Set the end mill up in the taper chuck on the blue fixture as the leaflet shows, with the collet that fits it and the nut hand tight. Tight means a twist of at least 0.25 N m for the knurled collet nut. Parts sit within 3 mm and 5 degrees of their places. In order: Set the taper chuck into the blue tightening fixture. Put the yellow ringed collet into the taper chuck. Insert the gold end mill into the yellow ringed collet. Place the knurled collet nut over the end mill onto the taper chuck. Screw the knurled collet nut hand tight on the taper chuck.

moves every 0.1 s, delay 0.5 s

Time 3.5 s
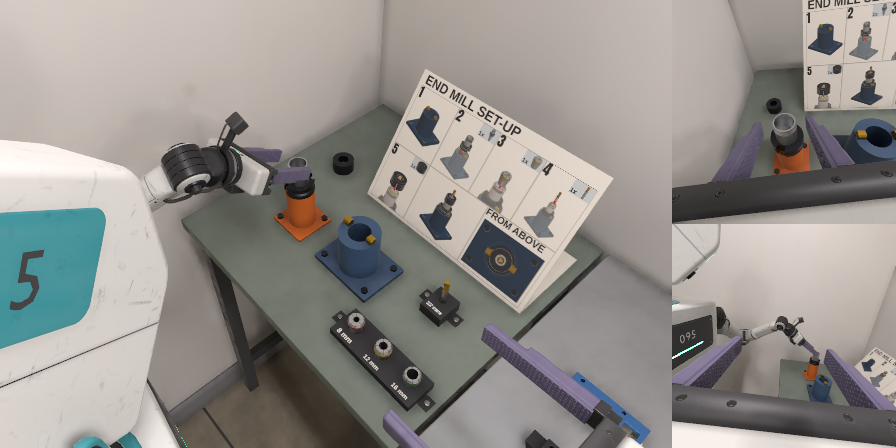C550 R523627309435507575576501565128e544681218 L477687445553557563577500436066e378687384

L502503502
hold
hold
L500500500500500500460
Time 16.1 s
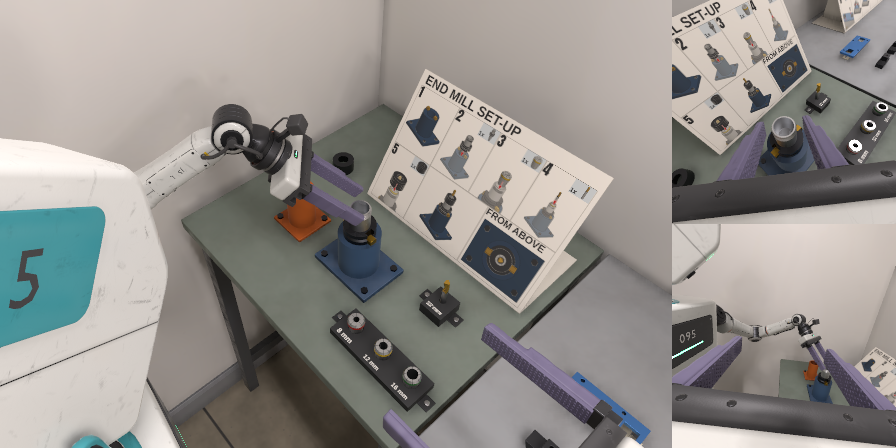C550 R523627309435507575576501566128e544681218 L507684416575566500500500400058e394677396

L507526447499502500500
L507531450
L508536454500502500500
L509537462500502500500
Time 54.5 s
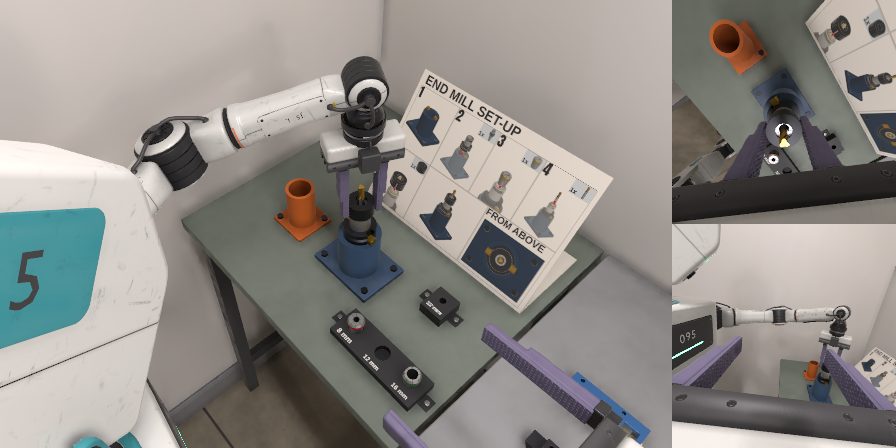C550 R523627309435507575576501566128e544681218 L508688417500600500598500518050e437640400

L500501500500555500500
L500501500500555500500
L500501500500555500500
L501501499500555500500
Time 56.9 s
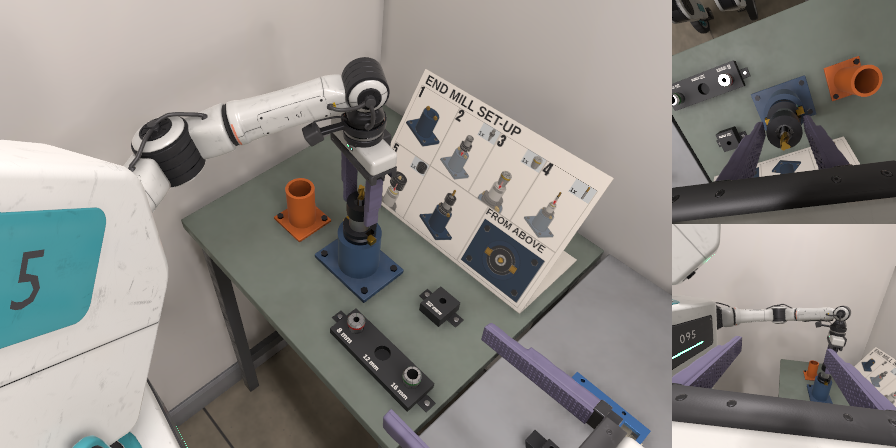C550 R523627309435507575576501566128e544681218 L508688417500600500442500582060e437638400

L500500500500446500500
L500500500500445500500
L500500500500445500500
L500500500500445500500
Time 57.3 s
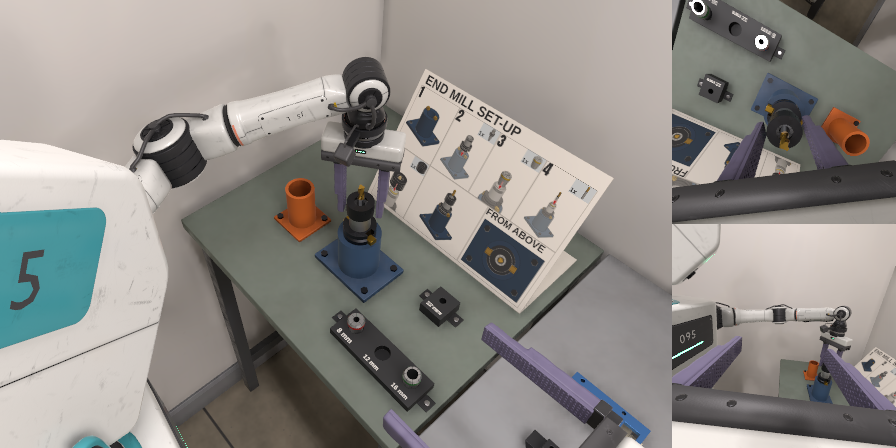C550 R523627309435507575576501565128e544681218 L508688417500600500401500512058e437638400

L500500500501445500500
L500500500501446500500
L500500500500446500500
L500500500500445500500
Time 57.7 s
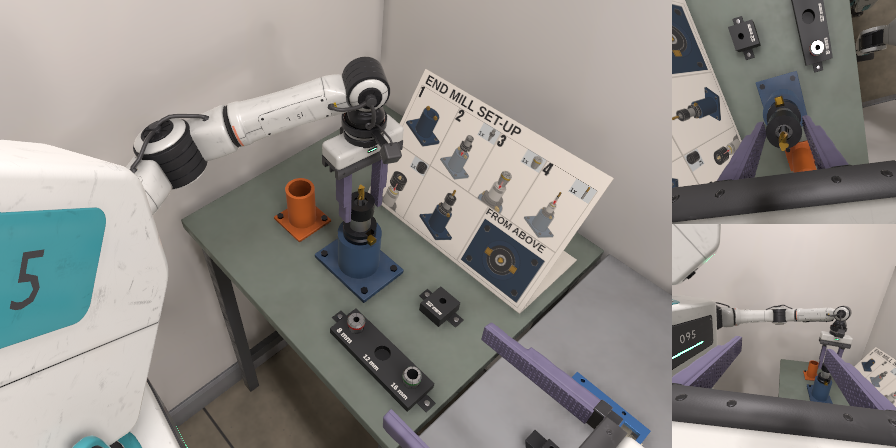C550 R523627309435507575576501565128e544681218 L508688417500600500424500435058e437639400

L500500500500445500500
L500500500500445500500
L500500500500445500500
L500500500501445500500
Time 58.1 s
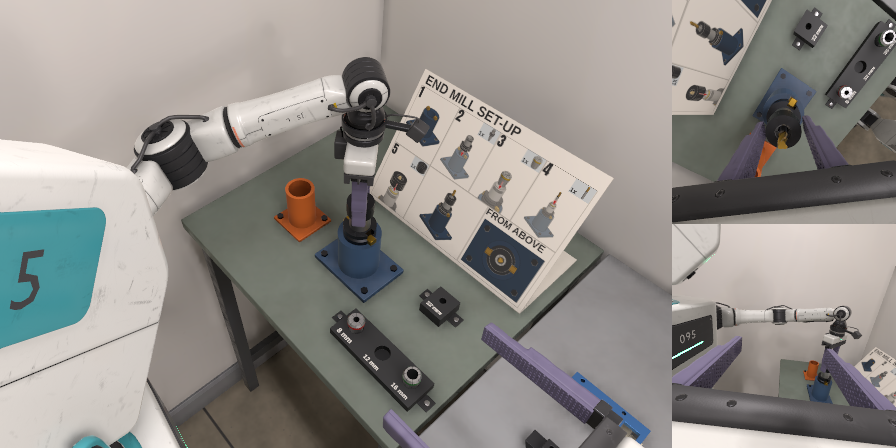C550 R523627309435507575576501565128e544681218 L508688417500600500497500400058e437639400

L500500500501446500500
L500500500500446500500e499498500
L500500500500445500500
L500500500500445500500
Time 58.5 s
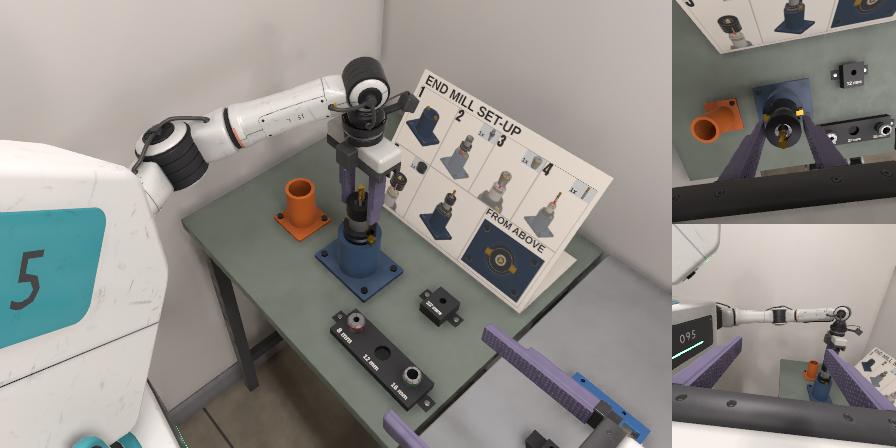C550 R523627309435507575576501565128e544681218 L508688417500600500572500431058e438640400

L500500500500445500500
L500500500500445500500
L500500500500450500460
L500500500500471500460
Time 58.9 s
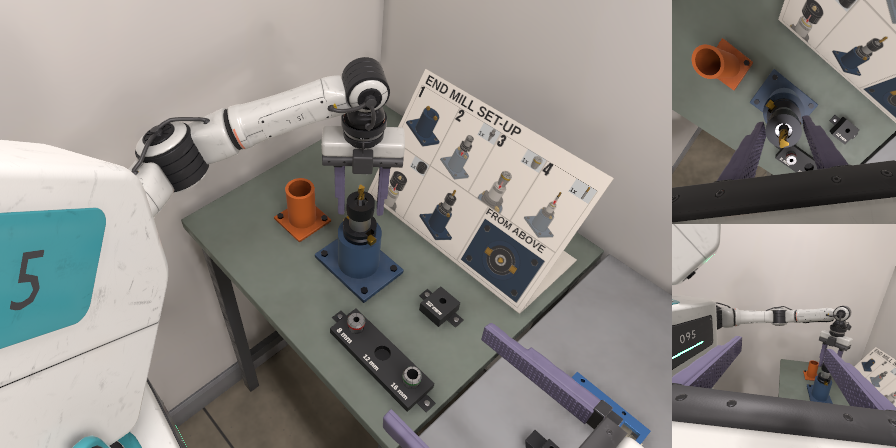C550 R523627309435507575576501565128e544681218 L508688417500600500600500507058e437640400

L500500500500492500460
L500500500500501500500
L500500499500501500490
L500500500500500500490
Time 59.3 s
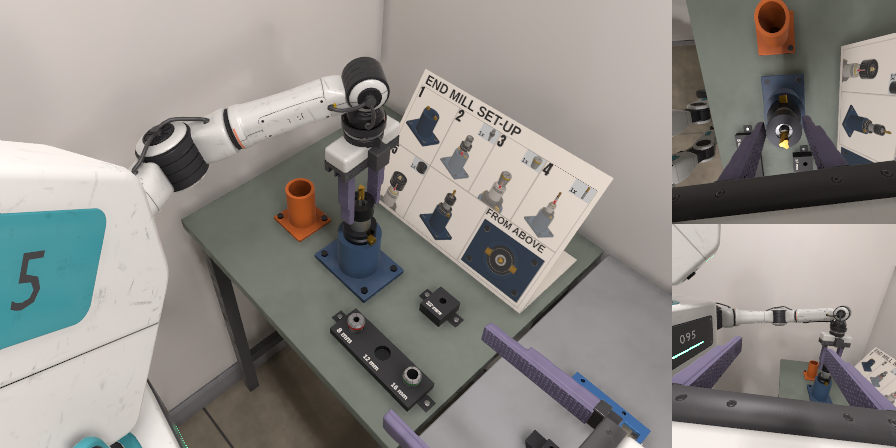C550 R523626309435507575576501565128e544681218 L508688417500600500562500579058e437640400

L500500500500501500490
hold
L500500500500500500500
hold
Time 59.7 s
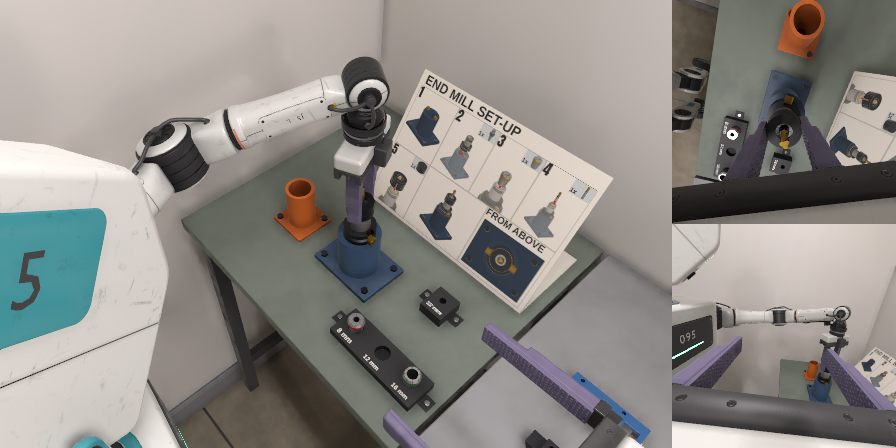C550 R523627309435507575576501565128e544681218 L508688417500600500540500592049e438641400

hold
L500501499500523500500
L500501499500546500500
L500501500500554500500
L500501500500555500500
L500501500500555500500
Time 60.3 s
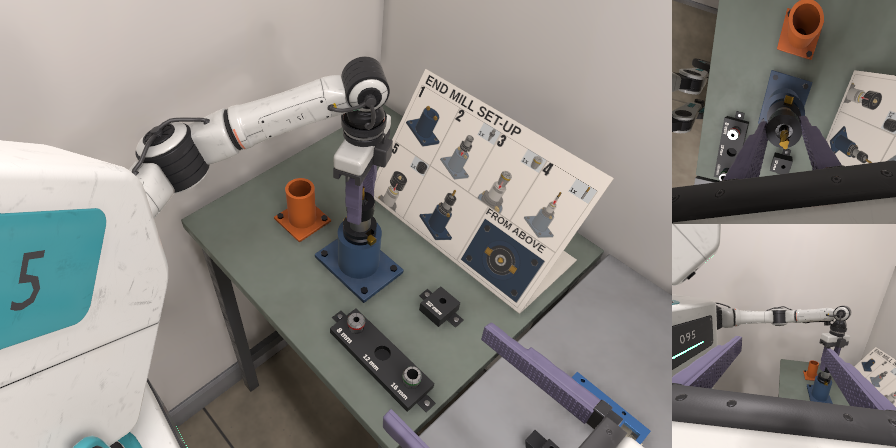C550 R523627309435507575576501565128e544681218 L508688417500600500541500591049e438641400

L500501500500555500500
L500501500500555500500
L500501500500555500500
L500501500500555500500
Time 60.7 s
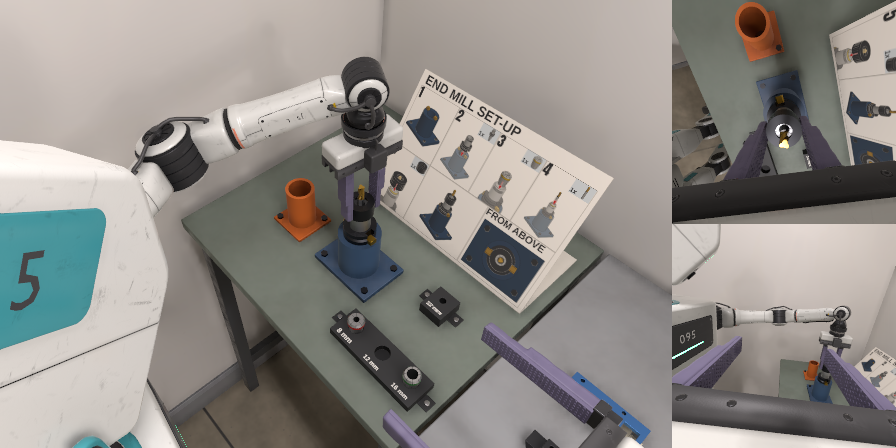C550 R523627309435507575576501566128e544681218 L508688417500600500588500548049e437640400

L500501500500555500500
L500501500500555500500
L500501500500555500500
L500501500500555500500
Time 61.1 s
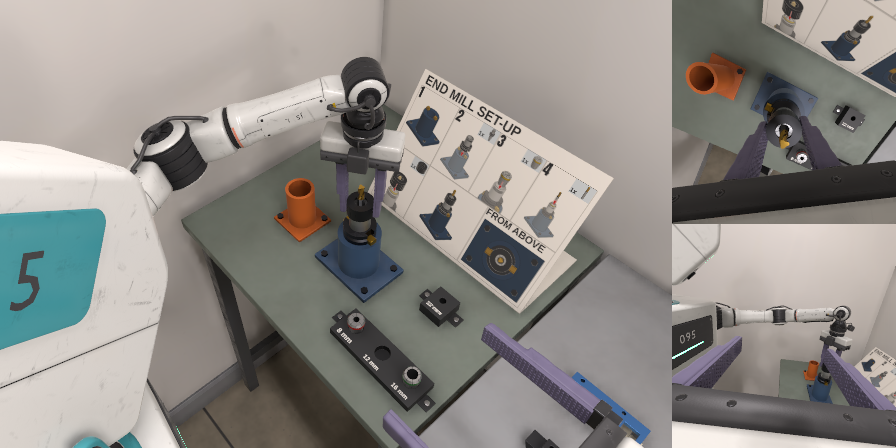C550 R523627309435507575576501565128e544681218 L508688417500600500590500457049e437640400

L500501499500555500500
L500501499500555500500
L500501499500555500500
L500501499500555500500
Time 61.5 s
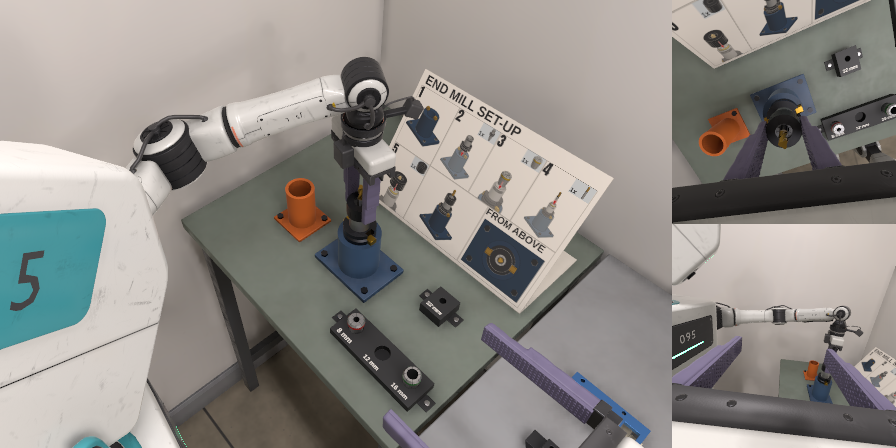C550 R523627309435507575576501566128e544681218 L508688417500600500539500408049e437639400

L500501499500555500500
L500501499500555500500
L500501499500555500500
L500501499500555500500
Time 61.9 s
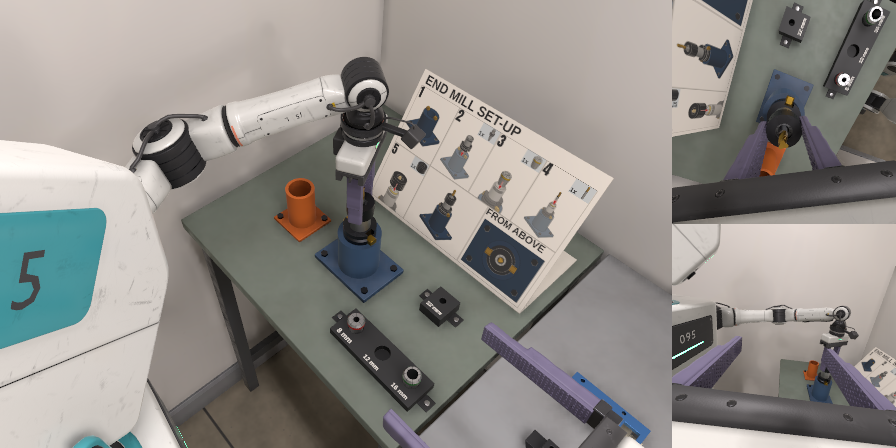C550 R523627309435507575576501565128e544681218 L508688417500600500457500410049e437639400

L500501499500555500500
L500501499500555500500
L500501499500555500500
L500501499500555500500
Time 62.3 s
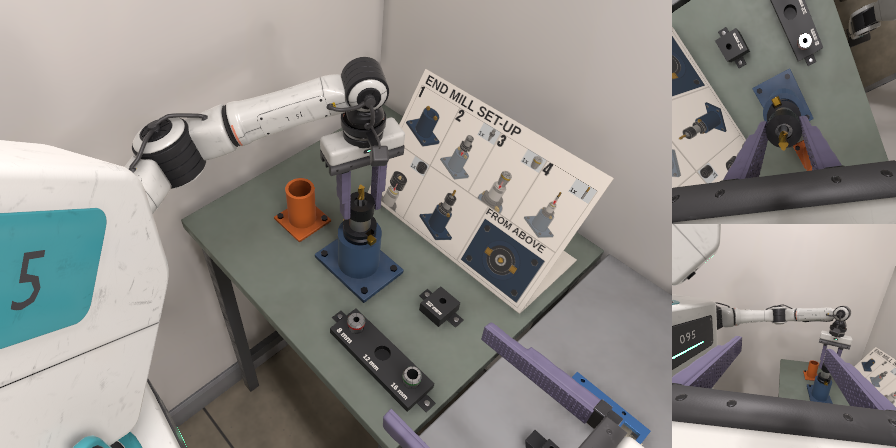C550 R523627309435507575576501565128e544681218 L508688417500600500404500471049e437638400

L500501499500551500510
L500501499500529500509
L500500499500503500500
L500500499500475500500
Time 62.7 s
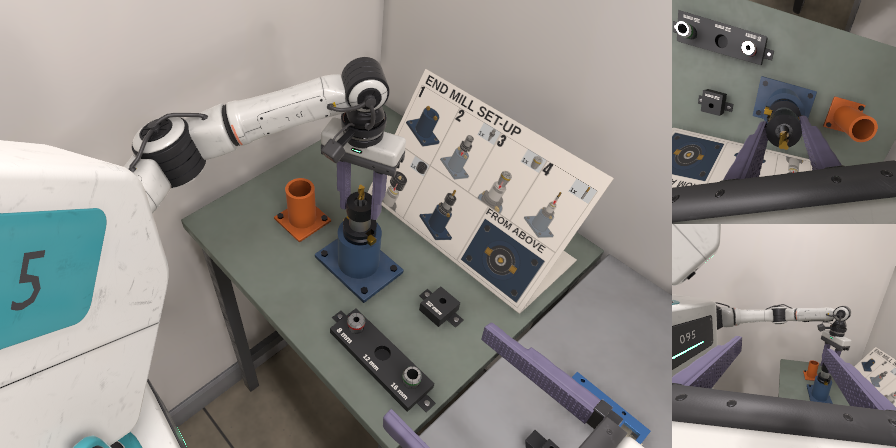C550 R523627309435507575576501565128e544681218 L508688417500600500414500551049e437638400

L500500500500454500500
L500500501500446500500
L500500500500445500500
L500500500500445500500
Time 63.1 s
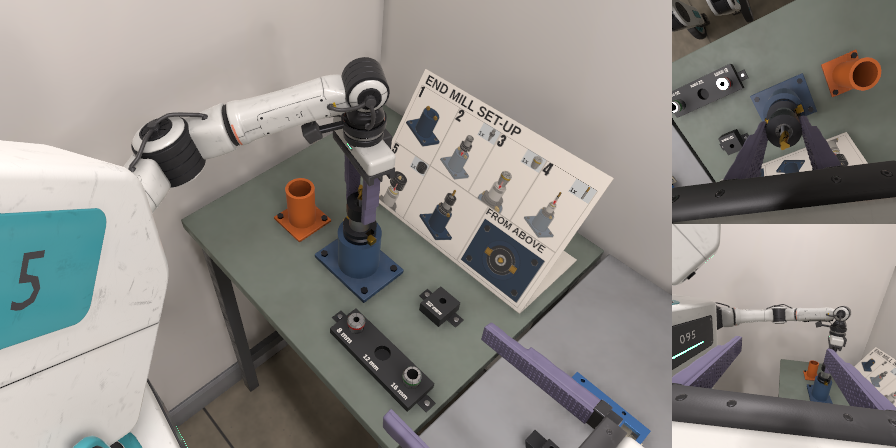C550 R523627309435507575576501565128e544681218 L508689417500600500455500589053e437638400

L500500500500445500500
L500500500500446500500
L500500500500446500500
L500500500500445500500
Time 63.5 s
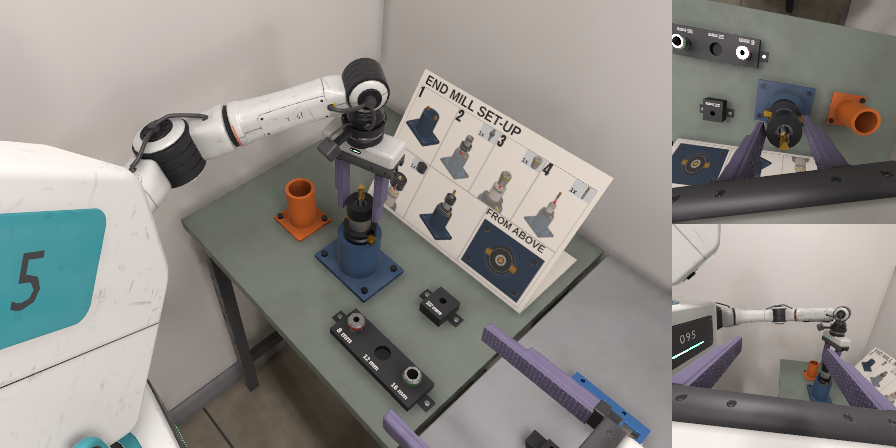C550 R523627309435507575576501565128e544681218 L508689417500600500409500542058e437638400

L500500500500445500500
L500500500500445500500
L500500500500445500500
L500500500500445500500
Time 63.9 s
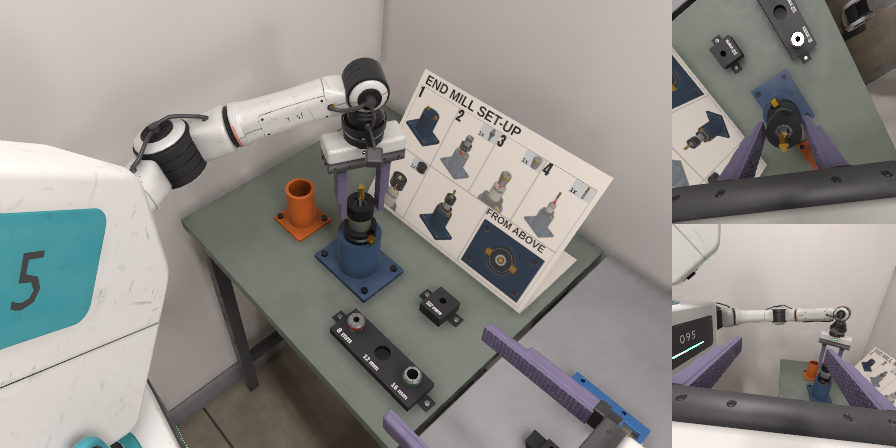C550 R523626309435507575576501565128e544681218 L508689417500600500408500461058e437639400

L500500500501446500500
L500500500501446500500
L500500500500445500500
L500500500500445500500
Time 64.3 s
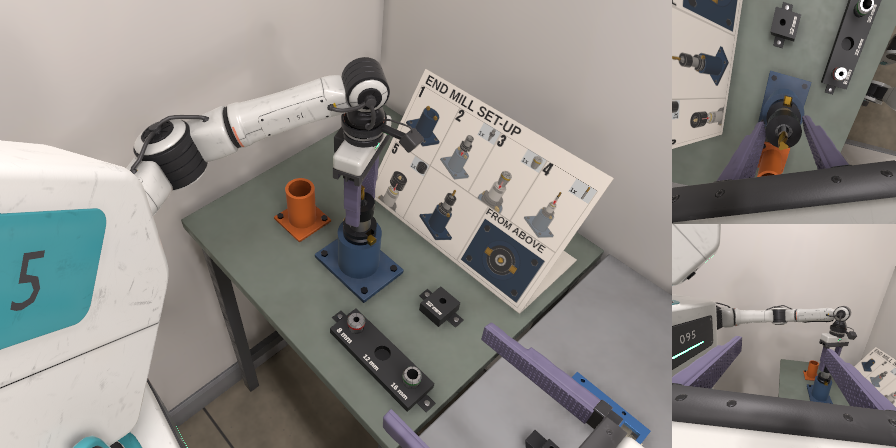C550 R523627309435507575576501565128e544681218 L508689417500600500467500406058e437639400

L500500500500445500500e498499500
L500500500500445500500
L500500500500445500500
L500500500500446500500
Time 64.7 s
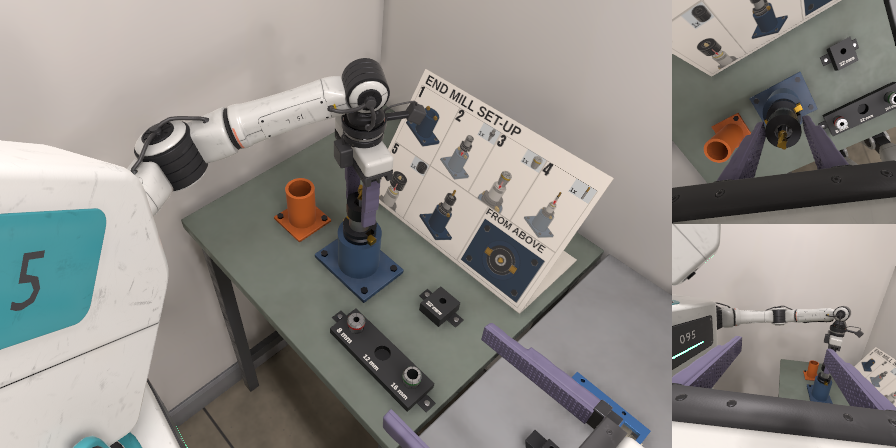C550 R523627309435507575576501565128e544681218 L508689417500600500548500412058e437640400

L500500500500446500500
L500500500500445500500
L500500500500445500500
L500500500500445500500
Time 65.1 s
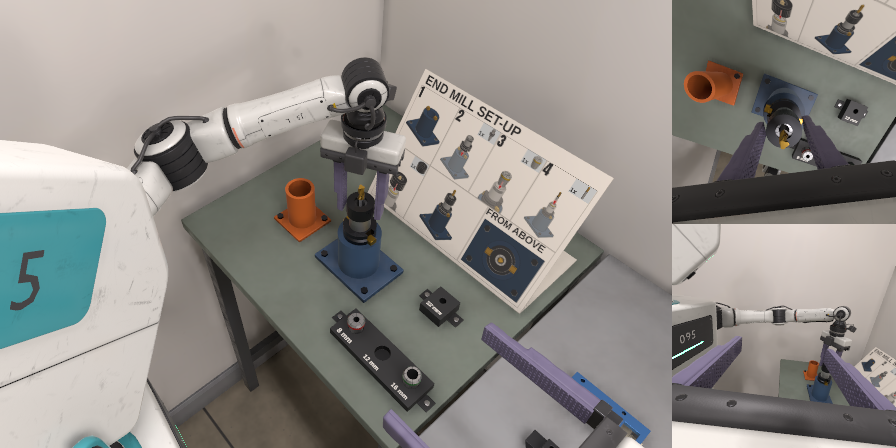C550 R523627309435507575576501565128e544681218 L508689417500600500599500487058e437640400

L500500500500450501460
L500500500500471501460
L500501500500492500460
hold
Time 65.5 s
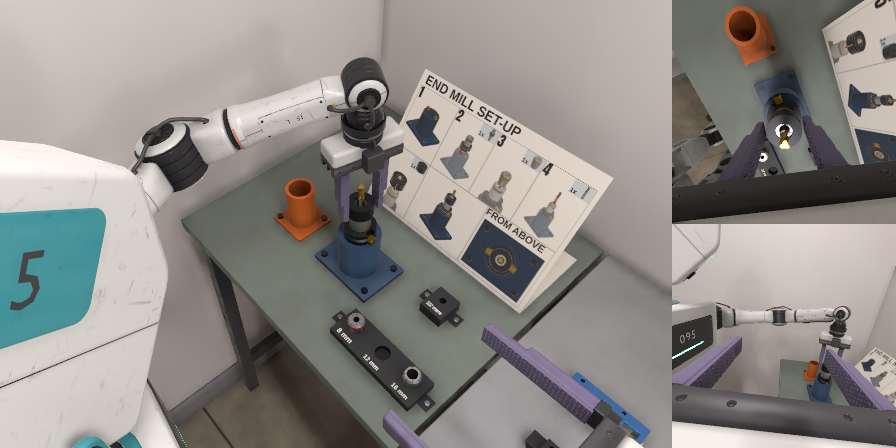C550 R523627309435507575576501566128e544681218 L508689417500600500583500556058e437641400

L500500500500501500460
L500500499500501500490
L500500499500501500490
L500500500500500500490
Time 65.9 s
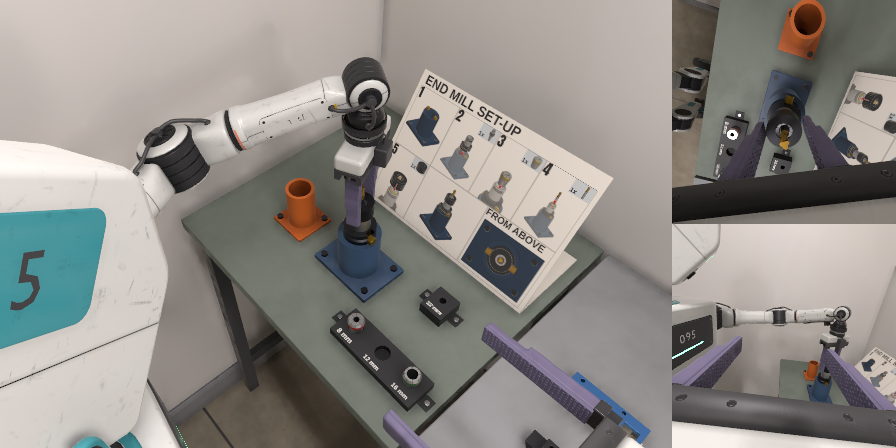C550 R523627309435507575576501565128e544681218 L508689417500600500539500592058e438641400

hold
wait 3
L500500499500523500500
L500500499500547500500
L500500500500555500500
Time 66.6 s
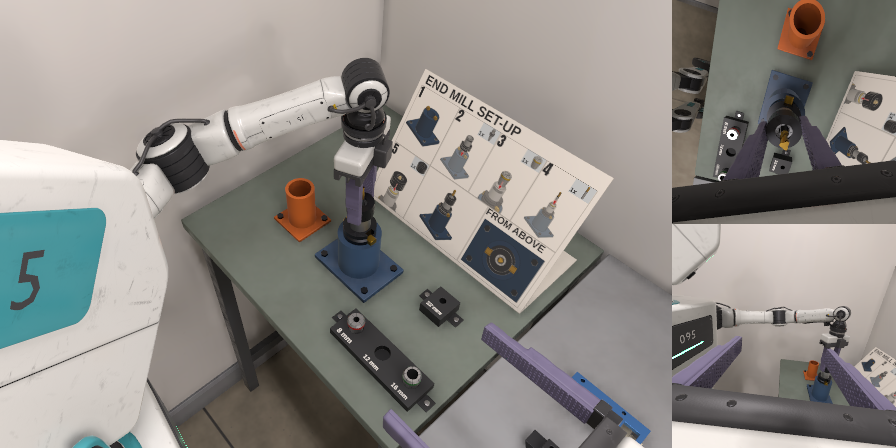C550 R523627309435507575576501565128e544681218 L508689417500600500540500592049e438641400

L500500500500555500500
L500500500500555500500
L500500500500555500500
L500500500500555500500
L500500500500555500500
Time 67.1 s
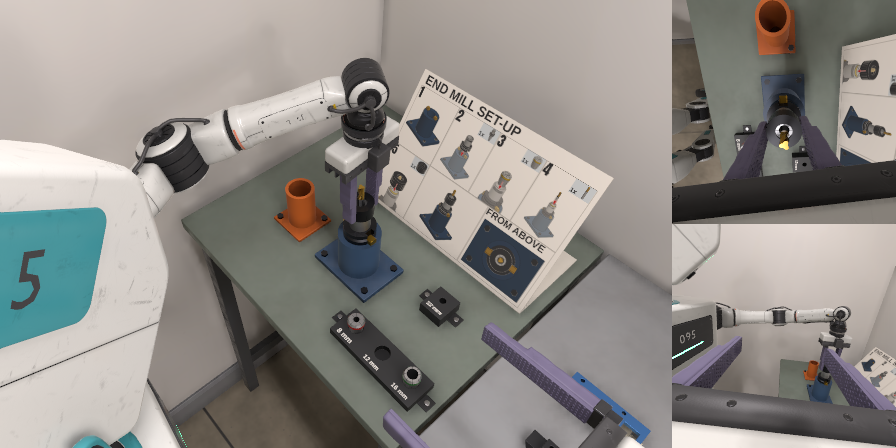C550 R523627309435507575576501566128e544681218 L508689417500600500576500565049e437641400

L500500500500555500500
L500500500500555500500
L500500500500555500500
L500500500500555500500
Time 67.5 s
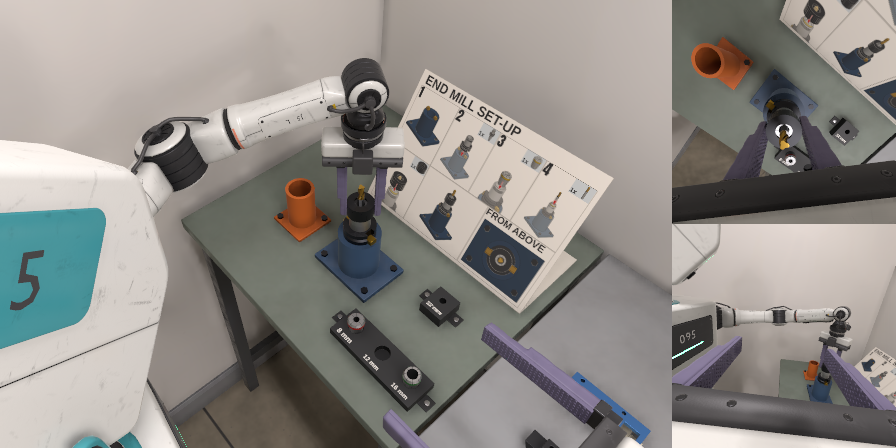C550 R523627309435507575576501565128e544681218 L508689417500600500599500487049e437640400

L500500500500555500500
L500500499500555500500
L500500499500555500500
L500500499500555500500
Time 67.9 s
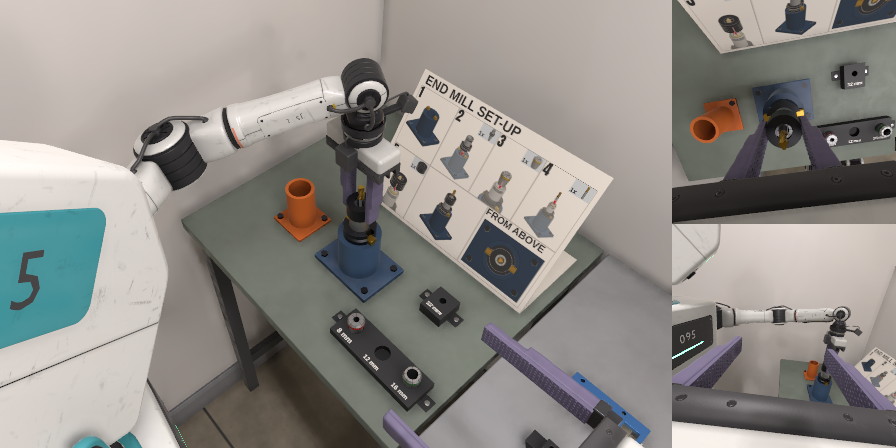C550 R523627309435507575576501565128e544681218 L508689417500600500557500418049e437640400

L500500499500555500500
L500500499500555500500
L500500499500555500500
L500500499500555500500
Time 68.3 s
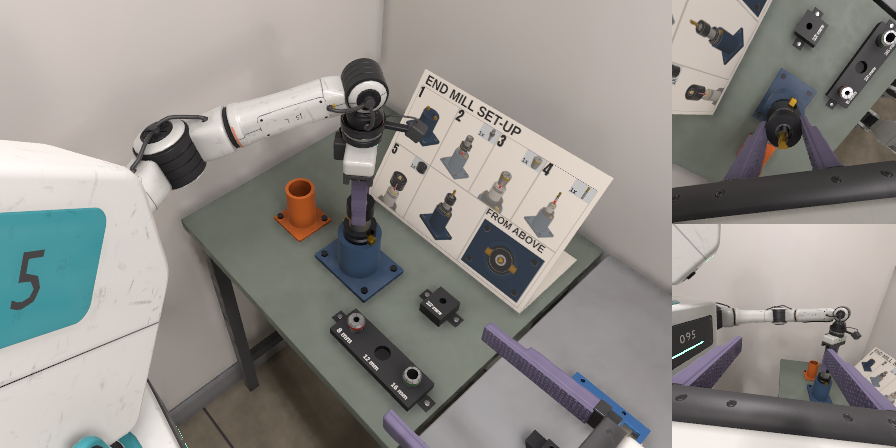C550 R523627309435507575576501565128e544681218 L508689417500600500477500403049e437639400

L500500499500555500500
L500500499500555500500
L500500499500555500500
L500500499500555500500
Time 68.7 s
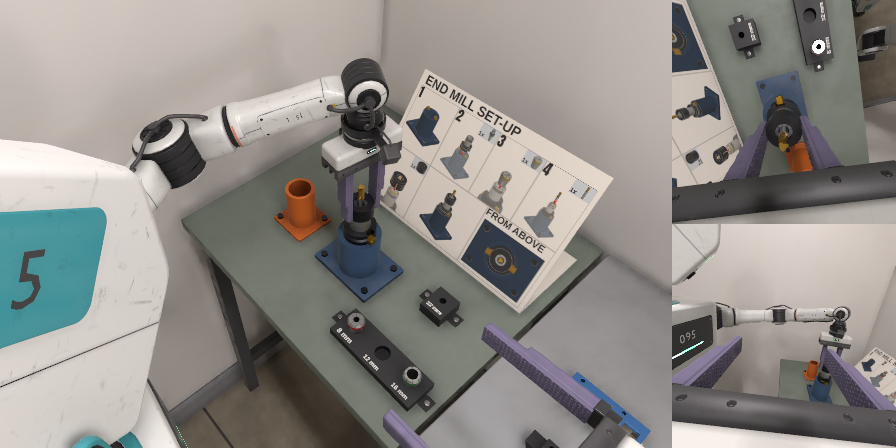C550 R523627309435507575576501565128e544681218 L508689417500600500412500452049e437639400

L500500499500555500500
L500500499500551500510
L500500499500529500509
L500500499500503500500
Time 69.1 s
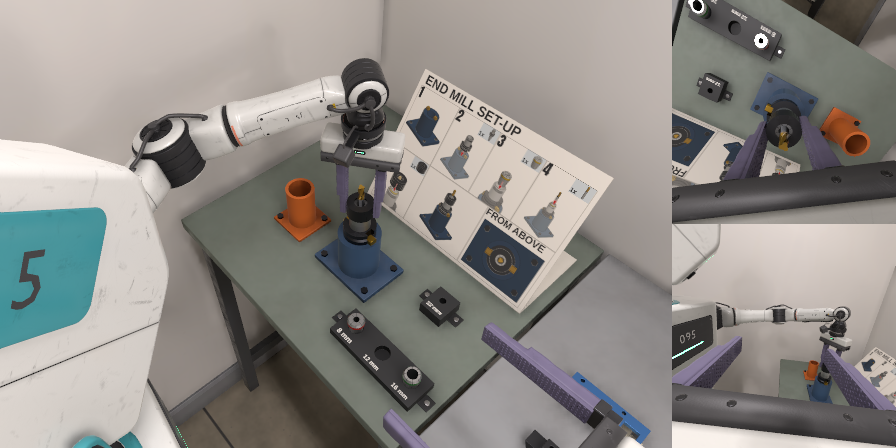C550 R523627309435507575576501565128e544681218 L508689417500600500405500533049e437639400

L500500499500476500500
L500500500500455500500
L500500500500447500500
L500500500500446500500
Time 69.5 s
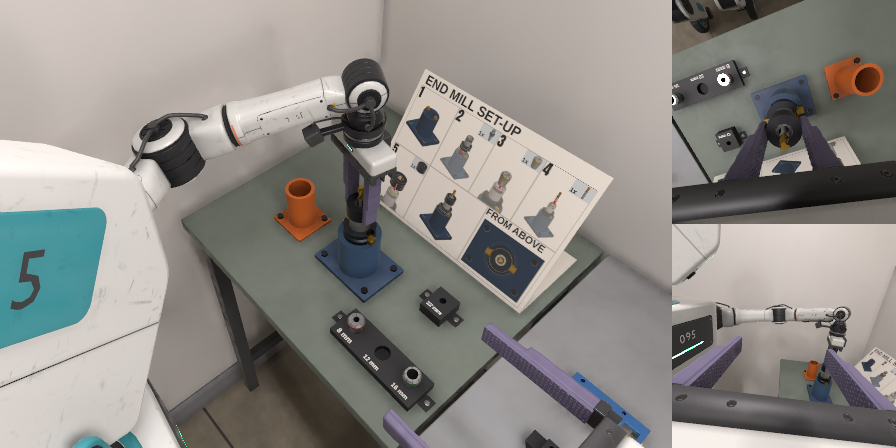C550 R523627309435507575576501565128e544681218 L508689417500600500455500589049e437638400

L500500500500447500500
L500500500500447500500
L500500500500446500500
L500500500500446500500
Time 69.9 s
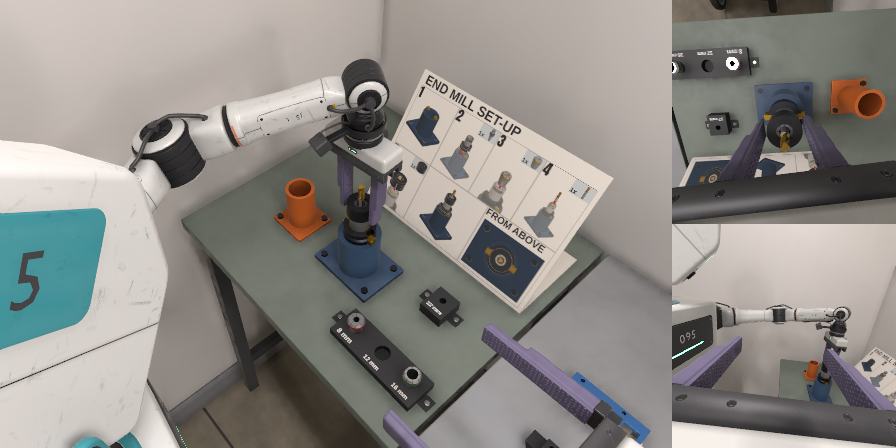C550 R523627309435507575576501565128e544681218 L508689417500600500421500561058e437638400

L500500500500447500500
L500500500500447500500
L500500500500447500500
L500500500500447500500
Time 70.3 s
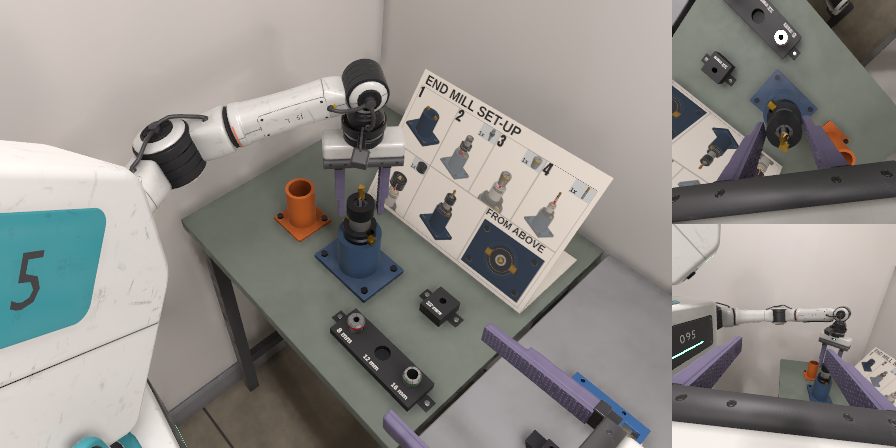C550 R523627309435507575576501565128e544681218 L508689417500600500403500474058e437639400

L500500500500446500500
L500500500500446500500
L500500500500447500500e498499500
L500500500501447500500
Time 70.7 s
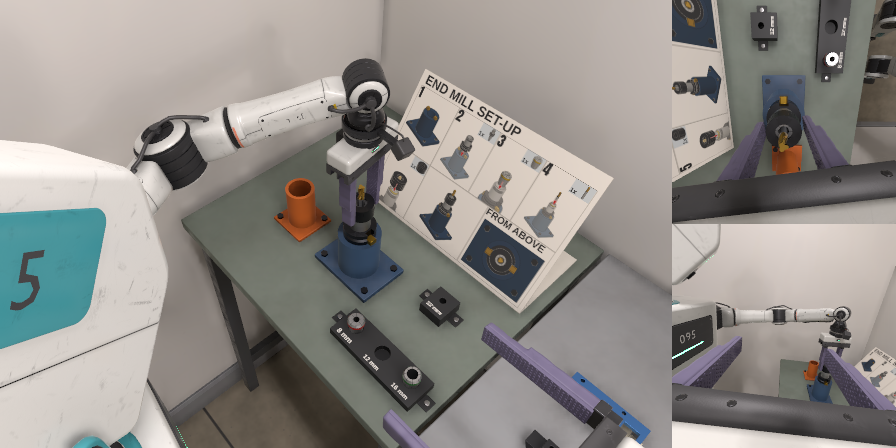C550 R523627309435507575576501565128e544681218 L508689417500600500444500417058e437639400

L500500500501447500500
L500500500500447500500
L499500500500446500500
L500500500500446500500
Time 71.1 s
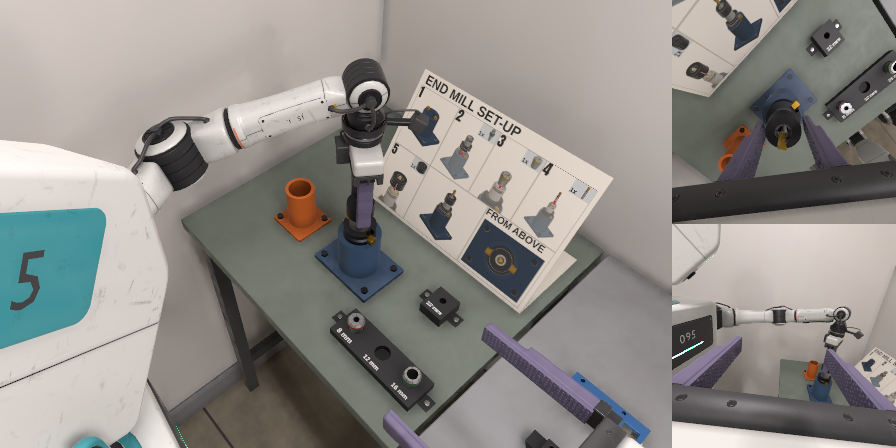C550 R523627309435507575576501565128e544681218 L508689417500600500522500402058e437640400

L500500500500447500500
L500500500500447500500
L500500500500447500500
L500500500500447500500
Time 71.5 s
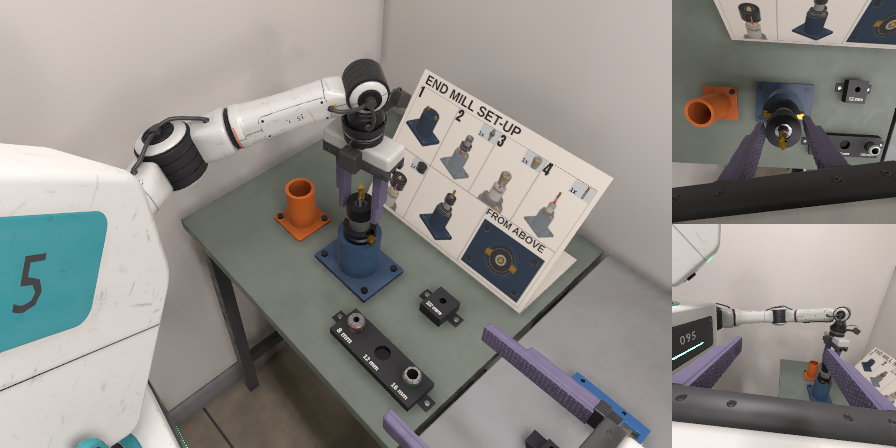C550 R523626309435507575576501566128e544681218 L508689417500600500586500449058e437640400

L500500500500446500500
L500500500500450500460
L500500500500471500460
L500500500500493500460
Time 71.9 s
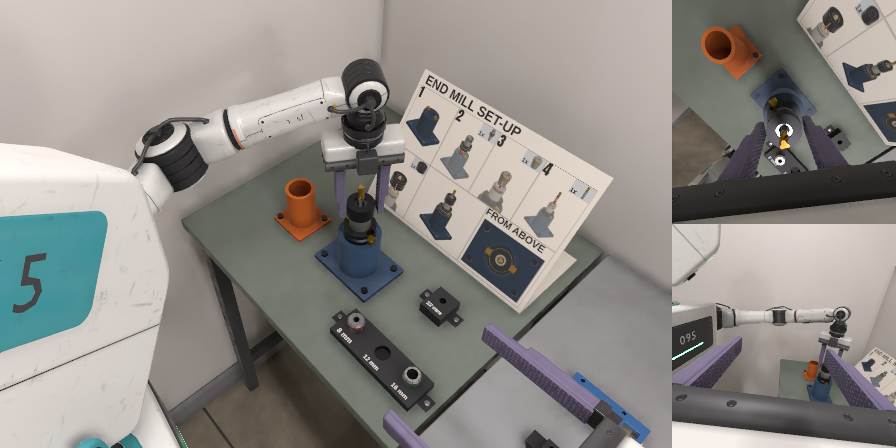C550 R523627309435507575576501565128e544681218 L508689417500600500596500527058e437640400

hold
hold
L500500499500501500490
L500500499500501500490
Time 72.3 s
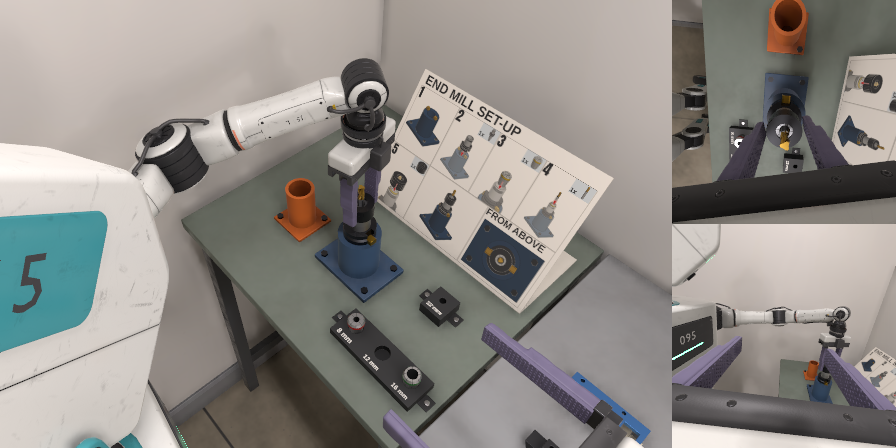C550 R523627309435507575576501566128e544681218 L508689417500600500552500585058e437641400

L500500500500500500490
hold
hold
hold
L500500499500523500500
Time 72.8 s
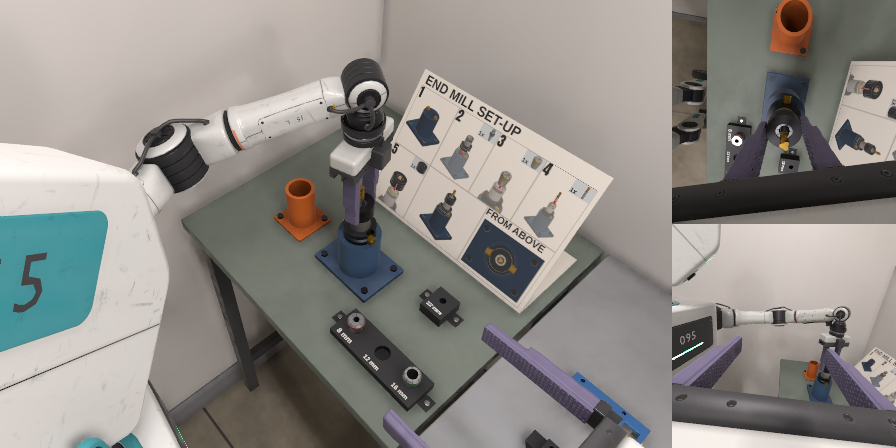C550 R523627309435507575576501566128e544681218 L508689417500600500552500586049e437641400

L500500499500547500500
L500500499500554500500
L500500500500554500500
L500500500500555500500
L500500500500555500500
L500500500500555500500
